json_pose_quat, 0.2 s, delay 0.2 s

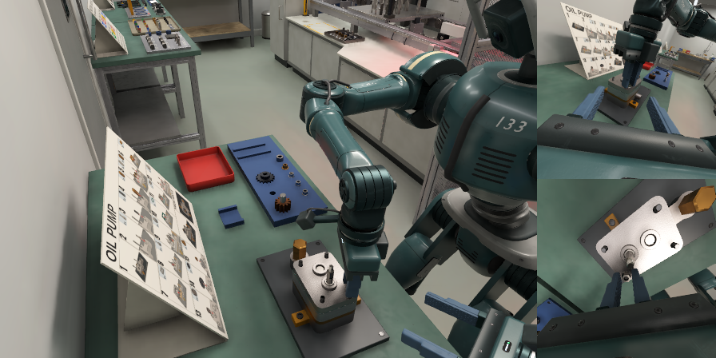R 442 102 106, 0 1 -100, -39 -92 -1, 19. L 395 219 138, 45 -88 -13, -89 -45 -1, 75. Base. Camera 725 447 631, -29 -76 -57, -93 37 -2
{"right": {"position": [0.442, 0.102, 0.106], "rotation": [0.005, -0.980, 0.199, 0.000], "gripper": 0.019}, "left": {"position": [0.395, 0.219, 0.138], "rotation": [0.342, 0.641, -0.395, 0.562], "gripper": 0.075}, "base": [0.000, 0.000, 0.000]}

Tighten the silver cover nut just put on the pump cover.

{"right": {"rotation": [0.005, -0.965, -0.261, -0.003]}, "left": {"position": [0.395, 0.220, 0.138]}}
